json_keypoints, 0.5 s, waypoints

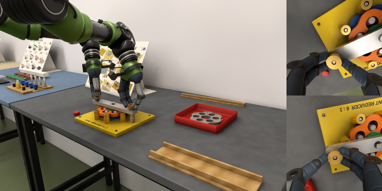R 575 -106 936, 2 8 -100, 9 99 8, 20, tips 0 -19 145, 12 17 147, -12 18 147. L 575 92 933, 5 7 -100, -54 -84 -9, 21, tips 0 21 145, 12 -18 146, -12 -17 146. Base. Camera 17 -675 1202, 71 65 -29, 67 -74 -4
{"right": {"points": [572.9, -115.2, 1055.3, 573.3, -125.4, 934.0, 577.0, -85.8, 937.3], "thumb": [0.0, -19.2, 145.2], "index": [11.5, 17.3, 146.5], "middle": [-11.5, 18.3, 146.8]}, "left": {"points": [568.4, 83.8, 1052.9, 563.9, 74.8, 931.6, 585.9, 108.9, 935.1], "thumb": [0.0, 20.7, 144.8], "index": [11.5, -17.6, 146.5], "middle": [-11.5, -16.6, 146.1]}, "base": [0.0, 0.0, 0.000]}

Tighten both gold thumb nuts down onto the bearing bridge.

{"right": {"points": [566.6, -105.4, 1055.1, 562.9, -106.7, 934.5, 588.0, -103.3, 936.3], "thumb": [0.0, -3.0, 139.3], "index": [11.5, 5.8, 142.6], "middle": [-11.5, 4.6, 142.0]}, "left": {"points": [566.1, 96.4, 1053.2, 562.3, 97.7, 932.6, 586.5, 89.1, 934.4], "thumb": [0.0, 5.5, 139.3], "index": [11.5, -5.4, 142.5], "middle": [-11.5, -7.1, 142.8]}, "base": [-0.1, 0.0, 0.000]}
